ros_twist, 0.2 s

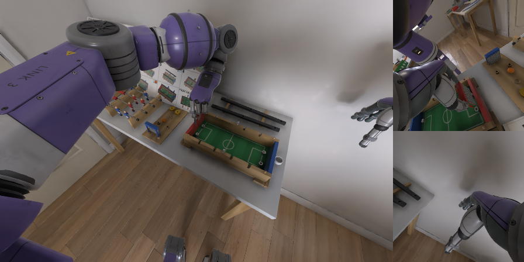R 539 -396 934, 0 0 -100, 96 -27 0, 96, tips 15 -12 123, 21 106 124, 4 106 125, -13 107 122. L 519 95 908, 2 -1 -100, 97 -24 2, 33, tips 15 -11 125, 15 -74 125, 7 -44 68, -10 -41 60. Base. Head 14 52. Camera 179 19 1236, 60 15 -78, 25 -97 0

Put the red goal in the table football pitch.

right_twist: {linear: {x: 0.000, y: 0.000, z: 0.000}, angular: {x: 0.00, y: 0.00, z: 0.00}}
right_gripper: {position: 0.096}
right_thumb: {thumb_x: 0.000, thumb_y: 0.000, thumb_z: 0.000}
right_index: {index_x: 0.000, index_y: 0.000, index_z: 0.000}
right_middle: {middle_x: 0.000, middle_y: 0.000, middle_z: 0.000}
right_ring: {ring_x: 0.000, ring_y: 0.000, ring_z: 0.000}
left_twist: {linear: {x: 0.011, y: 0.000, z: -0.100}, angular: {x: 0.00, y: 0.00, z: -0.05}}
left_gripper: {position: 0.018}
left_thumb: {thumb_x: 0.000, thumb_y: 0.000, thumb_z: 0.000}
left_index: {index_x: 0.000, index_y: 0.000, index_z: 0.000}
left_middle: {middle_x: 0.000, middle_y: 0.000, middle_z: 0.000}
left_ring: {ring_x: 0.000, ring_y: 0.000, ring_z: 0.000}
cmd_vel: {linear: {x: 0.000, y: 0.000}, angular: {z: 0.00}}
head: {pan: 0.00, tilt: 0.00}
